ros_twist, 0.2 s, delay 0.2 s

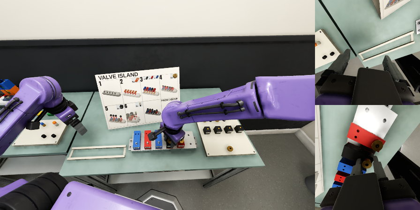R 373 23 80, 0 0 -100, -60 -80 0, 31. L 311 437 148, 0 0 -100, -32 -95 0, 92. Base. Head 14 49. Camera 126 20 606, 64 16 -75, 25 -97 0

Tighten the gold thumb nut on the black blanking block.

right_twist: {linear: {x: -0.002, y: 0.000, z: 0.000}, angular: {x: 0.00, y: 0.00, z: 2.00}}
right_gripper: {position: 0.031}
left_twist: {linear: {x: 0.000, y: 0.000, z: 0.000}, angular: {x: 0.00, y: 0.00, z: 0.00}}
left_gripper: {position: 0.092}
cmd_vel: {linear: {x: 0.000, y: 0.000}, angular: {z: 0.00}}
head: {pan: 0.00, tilt: 0.00}
